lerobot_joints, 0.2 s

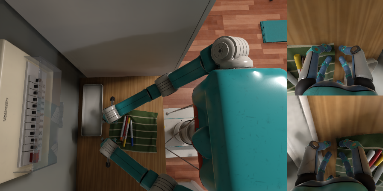R joints 34 -4 -17 59 2 -80 -103, 523 -117 15, 21 -2 -98, -62 77 -15, 32, tips 0 -23 123, 22 0 123, 0 23 123, -23 0 123. L joints 49 -4 -37 39 21 -69 -98, 537 42 15, 21 -1 -98, 73 66 15, 30, tips 0 22 123, 22 0 123, 0 -22 123, -24 0 124. Torso joints 560. Base. Camera 337 -31 1111, -1 -18 -98, -100 5 0
{"right_j1.pos": 34.4, "right_j2.pos": -3.6, "right_j3.pos": -16.8, "right_j4.pos": 58.6, "right_j5.pos": 2.3, "right_j6.pos": -79.7, "right_j7.pos": -102.8, "right_grip.pos": 26, "right_thumb_x.pos": 0.0, "right_thumb_y.pos": -22.7, "right_thumb_z.pos": 123.1, "right_index_x.pos": 22.3, "right_index_y.pos": 0.0, "right_index_z.pos": 122.7, "right_middle_x.pos": 0.0, "right_middle_y.pos": 23.2, "right_middle_z.pos": 122.6, "right_ring_x.pos": -22.9, "right_ring_y.pos": 0.0, "right_ring_z.pos": 123.5, "left_j1.pos": 49.1, "left_j2.pos": -4.4, "left_j3.pos": -36.5, "left_j4.pos": 38.9, "left_j5.pos": 20.9, "left_j6.pos": -69.1, "left_j7.pos": -98.4, "left_grip.pos": 24, "left_thumb_x.pos": 0.0, "left_thumb_y.pos": 21.8, "left_thumb_z.pos": 123.4, "left_index_x.pos": 21.8, "left_index_y.pos": 0.0, "left_index_z.pos": 122.8, "left_middle_x.pos": 0.0, "left_middle_y.pos": -22.0, "left_middle_z.pos": 122.8, "left_ring_x.pos": -23.9, "left_ring_y.pos": 0.0, "left_ring_z.pos": 123.5, "t1.pos": 560.3, "forward.pos": 0.0, "left.pos": 0.0, "turn_left.pos": 0.0}

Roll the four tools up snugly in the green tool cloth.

{"right_j1.pos": 34.1, "right_j2.pos": -3.8, "right_j3.pos": -17.1, "right_j4.pos": 58.5, "right_j5.pos": 2.0, "right_j6.pos": -79.5, "right_j7.pos": -102.5, "right_grip.pos": 19, "right_thumb_x.pos": 0.0, "right_thumb_y.pos": -17.7, "right_thumb_z.pos": 123.1, "right_index_x.pos": 18.3, "right_index_y.pos": 0.0, "right_index_z.pos": 123.7, "right_middle_x.pos": 0.0, "right_middle_y.pos": 19.2, "right_middle_z.pos": 123.6, "right_ring_x.pos": -16.9, "right_ring_y.pos": 0.0, "right_ring_z.pos": 123.5, "left_j1.pos": 48.5, "left_j2.pos": -4.4, "left_j3.pos": -36.9, "left_j4.pos": 39.7, "left_j5.pos": 20.5, "left_j6.pos": -69.3, "left_j7.pos": -97.9, "left_grip.pos": 17, "left_thumb_x.pos": 0.0, "left_thumb_y.pos": 15.8, "left_thumb_z.pos": 123.4, "left_index_x.pos": 18.1, "left_index_y.pos": 0.0, "left_index_z.pos": 123.0, "left_middle_x.pos": 0.0, "left_middle_y.pos": -18.3, "left_middle_z.pos": 123.0, "left_ring_x.pos": -17.9, "left_ring_y.pos": 0.0, "left_ring_z.pos": 123.5, "t1.pos": 560.1, "forward.pos": 0.1, "left.pos": 0.0, "turn_left.pos": 0.0}
